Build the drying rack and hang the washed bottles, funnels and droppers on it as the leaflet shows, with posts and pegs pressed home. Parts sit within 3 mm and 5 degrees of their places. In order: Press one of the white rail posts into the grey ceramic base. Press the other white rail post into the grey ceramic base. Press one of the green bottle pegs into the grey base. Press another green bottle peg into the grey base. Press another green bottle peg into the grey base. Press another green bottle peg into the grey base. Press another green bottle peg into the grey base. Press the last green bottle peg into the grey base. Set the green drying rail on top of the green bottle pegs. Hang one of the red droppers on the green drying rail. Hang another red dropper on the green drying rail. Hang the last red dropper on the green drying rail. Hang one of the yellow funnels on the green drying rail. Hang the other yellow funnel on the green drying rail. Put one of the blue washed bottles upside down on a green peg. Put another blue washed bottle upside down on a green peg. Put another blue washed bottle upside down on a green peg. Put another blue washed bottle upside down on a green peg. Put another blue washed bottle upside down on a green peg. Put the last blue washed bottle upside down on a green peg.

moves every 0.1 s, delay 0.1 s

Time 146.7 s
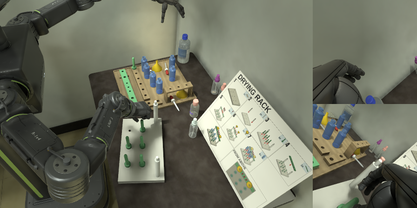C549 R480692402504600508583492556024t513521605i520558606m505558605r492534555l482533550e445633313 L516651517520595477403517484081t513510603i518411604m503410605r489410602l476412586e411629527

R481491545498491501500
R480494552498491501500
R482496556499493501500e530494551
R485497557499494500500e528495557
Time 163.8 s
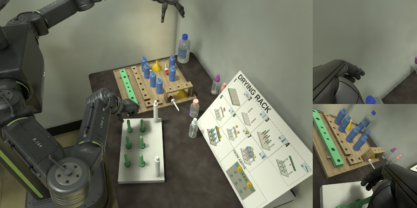C549 R467692404503600500573498569047t512510605i520569605m505569605r492534555l482532550e445642313 L516650517520595477403517484081t513510603i518411604m503410605r489410602l476412586e411630527

R497499555500509501500e540500562
R496501558501509501500e537488570
R494504559501510501500e532479574
R494508559501511500500e525473578 Le501500499
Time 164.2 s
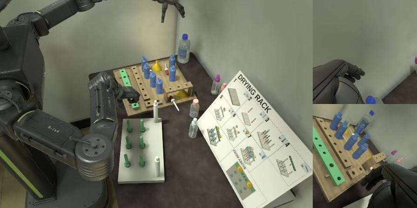C549 R467691421502600499579499561047t512510605i520569605m505569605r492534555l482532550e457641332 L516650517520595477403517484081t513510603i518411604m503410605r489410602l476412586e411630527

R493511558500512500500e518471581
R493515556500513500500e510472582
R492517554501513500500e501473581
R492518553501513500500e495481577
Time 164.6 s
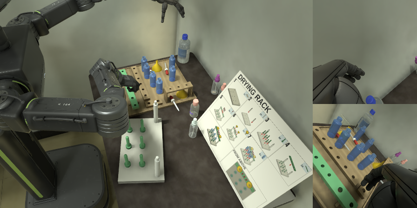C549 R465695441501600499587500550047t512510605i520569605m505569605r492534555l482532550e465632359 L516651517520595477403517484081t513510603i518411604m503410605r489410602l476412586e411630527

R491518549501512500500e489487572
R492516543501511501500e488496560
R494514533501509500500
R495513523501507500500
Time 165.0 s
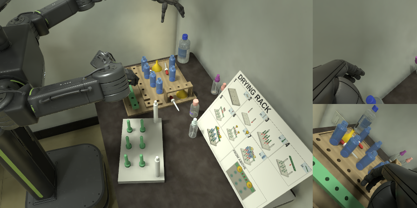C549 R462701458500600499593500537047t512510605i520569605m505569605r492534555l482532550e462626384 L516651517520595476403517484081t513510603i518411604m503410605r489410602l476412586e411630527

R497514514501504500500
R498514508
R499515505e500520503
R499516503e501523501
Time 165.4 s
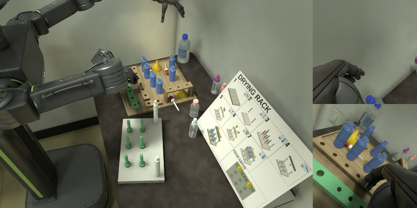C549 R461706465500600499595501531047t512510605i520569605m505569605r492534555l482532550e460630392 L516651517520595476403517484081t513510603i518411604m503410605r489410602l476412586e411630527

R499516502e501524499 Le503502498
R499515501e500522499
R499511500e500517499
hold
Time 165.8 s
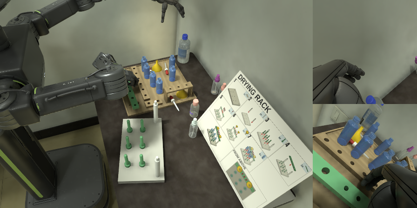C549 R461711466499600500595501531047t512510605i520569605m505569605r492534555l482532550e460637392 L516651517520595476403517484081t513510603i518411604m503410605r489410602l476412586e411630527

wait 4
R500499499
hold
R500499498
hold
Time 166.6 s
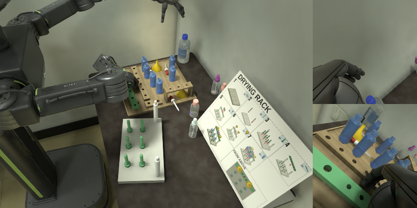C549 R461713466500600500595500531047t512510605i520569605m505569605r492534555l482532550e460640392 L516651517520595476403517484081t513510603i518411604m503410605r489410602l476412586e411630527

hold
hold
R500501499
R500502499
R500502499
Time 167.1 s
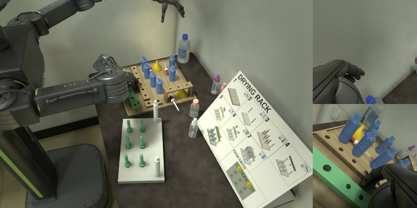C549 R462713466500600500595500531047t512510605i520569605m505569605r492534555l482532550e460640392 L516651517520595476403517484081t513510603i518411604m503410605r489410602l476412586e411630527

R499502499
hold
hold
hold
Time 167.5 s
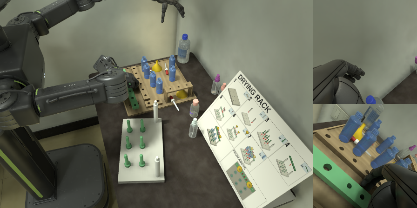C549 R462714466500600500595500531047t512510605i520569605m505569605r492534555l482532550e460640392 L516651517520595476403517484081t513510603i518411604m503410605r489410602l476412586e411630527

Rt500503500i500497500m500497500
Rt500505500i500495500m500495500
Ri500495500m500495500
Rt500505500i500495500m500495500
Rt500504500i500495500m500495500
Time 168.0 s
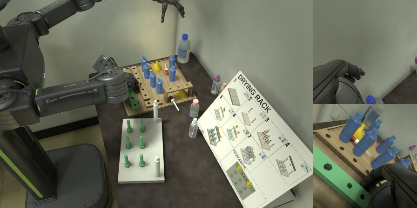C549 R462714466500600500595500531037t512514605i520564605m505564605r492534555l482532550e460640392 L516651517520595476403517484081t513510603i518411604m503410605r489410602l476412586e411630527

Rt500504500i500495500m500495500
Rt500505500i500495500m500495500
Rt500505500i500495500m500495500
Rt500501500i500499500m500499500
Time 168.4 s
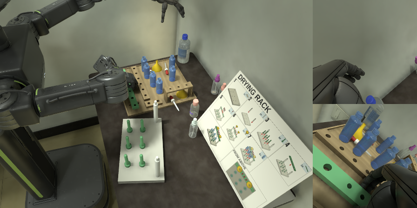C549 R462714466500600500595500531028t512518605i520558606m505558606r492534555l482532550e460640392 L516651517520595476403517484081t513510603i518411604m503410605r489410602l476412586e411630527

Rt501509498i499497499m500497499r500500499
Rt502517495i499493498m500493497r500500497l500500498
Rt502522493i499490497m500490496
Rl501500498
Rt502521494i499488497m499489496r500500498l501500498
Rr500500498
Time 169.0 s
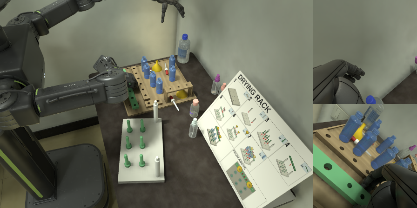C549 R462714466500600500595500531025t513520604i520558605m506558605r492534553l483532548e460640392 L516651517520595476403517484081t513510603i518411604m503410605r489410602l476412586e411630527

Rr500500498l500500498
hold
R500497499i498489497r500500498l500500498
R500494499
R500490498
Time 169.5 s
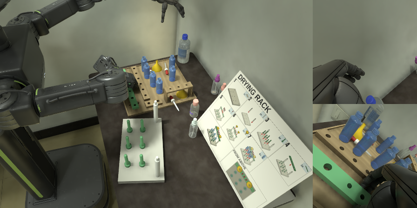C549 R462714466500600500595500531025t513520604i520557605m505557605r492534550l483533545e460640392 L516651517520595476403517484081t513510603i518411604m503410605r489410602l476412586e411630527

R500487498r500501499l500501499e501487499
R501483498e500480500
R502477497e499471502
R503471495e498463500
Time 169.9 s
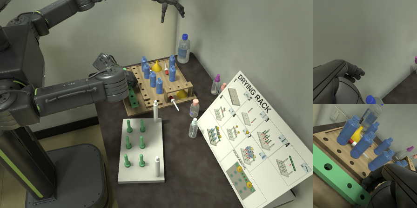C549 R462711466500600500595500531025t513520604i519557605m505557605r492534548l482533544e460637391 L516651517520595476403517484081t513510603i518411604m503410605r489410602l476412586e411630527

R504465494t501521493r499501499l500501499e498462496
R504463493e499467492
R504463493e500474489
R503468494e499479490
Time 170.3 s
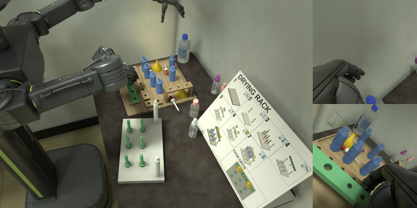C549 R463700465500600500595500531025t512520604i519557605m505557605r491535548l482534543e460625390 L516651517520595476403517484081t513510603i518411604m503410605r489410602l476412586e411630527

R502476495e498481494
R502483497e497485497
Re498490499
hold
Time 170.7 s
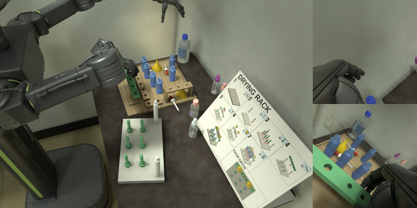C549 R464691463500600500595500531025t512520604i519557605m505557605r491535547l482535543e459617387 L516650517520595476403517484081t513510603i518411604m503410605r489410602l476412586e411630527

hold
hold
hold
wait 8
R500496496
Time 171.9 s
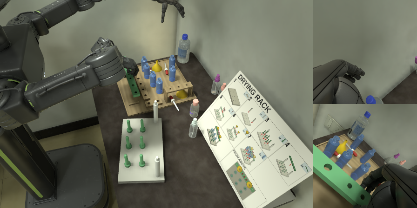C549 R465690463500600500595500531025t512520604i519557605m505557605r491535547l482535543e459616387 L516651517520595476403517484081t513510603i518411604m503410605r489410602l476412586e411630527

R501493492
R504488487500501500500
R506484483
R508479478500502500500
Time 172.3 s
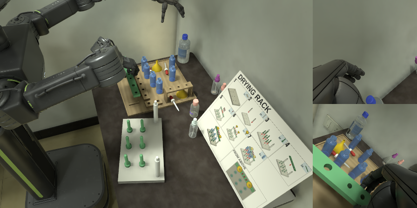C549 R466688461500600500595500530025t512520604i519557605m505557605r491535547l482535543e459615385 L516651517520595476403517484081t513510603i518411604m503410605r489410602l476412586e411630527

R509476473500502500500t500521494r500501499l500501500e498477473
R512473466500502500500e494469468
R513472460500503500500e493470461
R515475455500504500500e495479455
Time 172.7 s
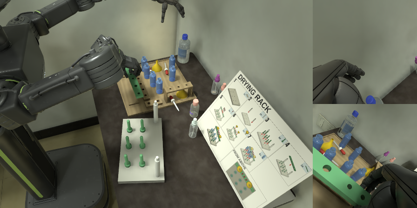C549 R469680451500600500596500528025t511520604i519557605m505557605r491536547l482535543e459608377 L516651517520595476403517484081t513510603i518411604m503410605r489410602l476412586e411630527

R517481451500505500500e496488452
R519487449500506500500t503521494e496494451
R519492448500506500500e495498451
R518496447500506500500e494501451
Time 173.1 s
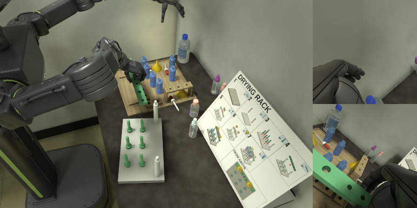C549 R475674436500600501597500523025t511520604i519557605m505557605r491536547l482535543e457602361 L516651517520595476403517484081t513510603i518411604m503410605r489410602l476412586e411630527

R518498446500506500500e492504451
R519499447500506500500e490506453
R520499448500507500500e488508455
R520500449500507500500
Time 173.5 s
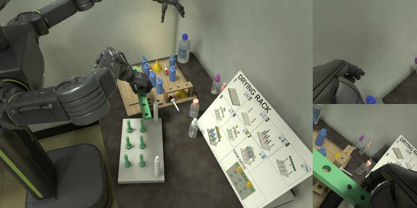C549 R482674418500600501599500516025t511520604i519557605m505557605r491536547l482535543e455603344 L516651517520595476403517484081t513510603i518411604m503410605r489410602l476412586e411630527

R519500449499506499500
R518500450499506499500
R518499451500506499500t504521494
R517499455500505500500
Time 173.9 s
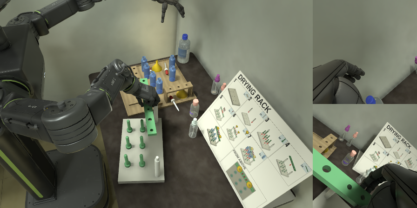C549 R489674401501600501600499509025t511520604i519557605m505557605r491536547l482535543e450607329 L516651517520595476403517484081t513510603i518411604m503410605r489410602l476412586e411630527

R515499461500505500500
R511501469
R508502476500503499500
R505503483
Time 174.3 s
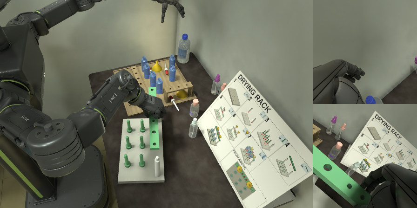C549 R494674388501600502600499504025t512520604i519557605m505557605r491536547l482535543e444611318 L516650517520595477403517484081t513510603i518411604m503410605r489410602l476412586e411630527

R503504487
R502506490
R501507491
R500507492
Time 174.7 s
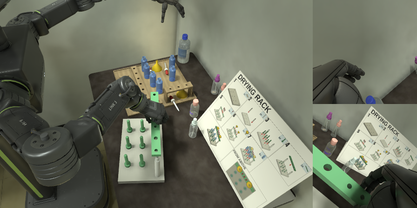C549 R495676384501600502600499503025t512520604i519557605m505557605r491536547l482535543e442614314 L516651517520595477403517484081t513510603i518411604m503410605r489410602l476412586e411630527

R500505494
R499503496
hold
hold
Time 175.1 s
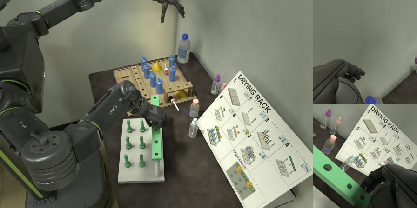C549 R496678382501600502600499503025t512520604i519557605m505557605r491536547l482535543e441616313 L516651517520595477403517484081t513510603i518411604m503410605r489410602l476412586e411630527

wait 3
Rt501522494
R499499501
hold
hold
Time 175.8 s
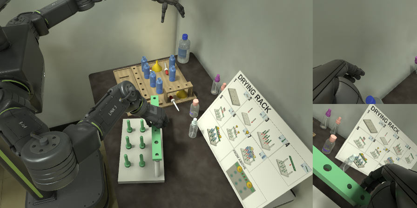C549 R495678382501600502600499503025t512520605i519557605m505557605r491536547l482535543e441616313 L516651517520595477403517484081t513510603i518411604m503410605r489410602l476412586e411630527

hold
R500500500500501501500
R501500500499502502500
R501501500499502502500
R501501500
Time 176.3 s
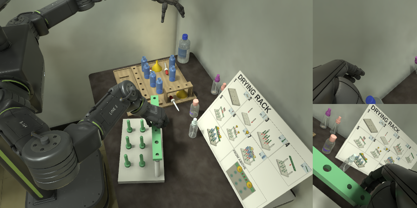C549 R496678382500600502600500502025t512520605i519557605m505557605r491536547l482535543e442615313 L516650517520595477403517484081t513510603i518411604m503410605r489410602l476412586e411630527

R500501499
R499501499
R499501499
R499501500
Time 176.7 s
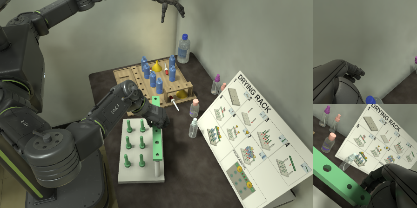C549 R496679382499600501600501501025t512520605i519557605m505557605r491536547l482535543e442615314 L516651517520595477403517484081t513510603i518411604m503410605r489410602l476412586e411630527

R499501500
R499501500
R499502500
R499502500
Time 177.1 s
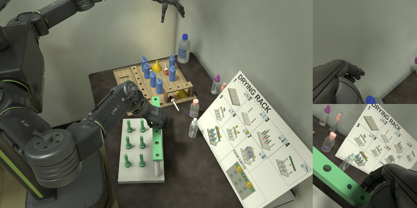C549 R496679382499600501600501501025t512520605i519557605m505557605r491536547l482535543e442616314 L516651517520595477403517484081t513510603i518411604m503410605r489410602l476412586e411630527

hold
hold
hold
R498500500501500500500
R498501500
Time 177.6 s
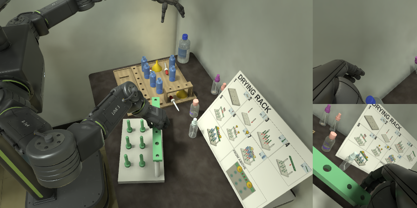C549 R496680382499600501600501501025t512520605i519557605m505557605r491536547l482535543e443616314 L516651517520595477403517484081t513510603i518411604m503410605r489410602l476412586e411630527

R498502500
R499503500
R499504500
R499504500
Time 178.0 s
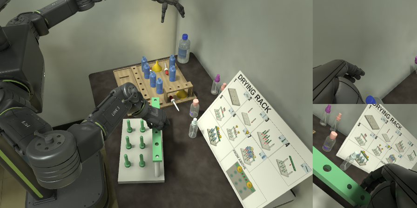C549 R496681382499600502600501501025t512520605i519557605m505557605r491536547l482535543e442616314 L516651517520595477403517484081t513510603i518411604m503410605r489410602l476412586e411630527

R499504500
R499503500
R499503500
R499503500e502508500
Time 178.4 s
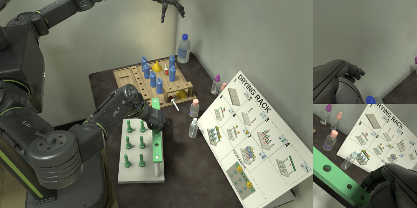C549 R496683382499600502600501501025t512520605i519557605m505557605r491536547l482535543e443617314 L516651517520595477403517484081t513510603i518411604m503410605r489410602l476412586e411630527

R499504499e502510499
R499504499e502511498
R499503499
R499503499t503522493
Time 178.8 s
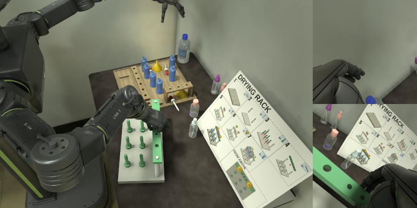C549 R496684382499600502600501501025t512520605i519557605m505557605r491536547l482535543e443620313 L516650517520595477403517484081t513510603i518411604m503410605r489410602l476412586e411630527

R499503500
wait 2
R499504499
R499505500
R499506500
hold
R499502499
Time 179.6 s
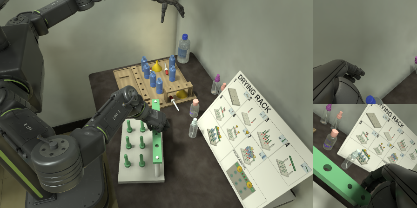C549 R496684382500600502600500501025t512520604i519556605m505557605r491536547l482535543e444621313 L515650517520595477403517484081t513510603i518411604m503410605r489410602l476412586e411630527

R499499499
hold
hold
hold
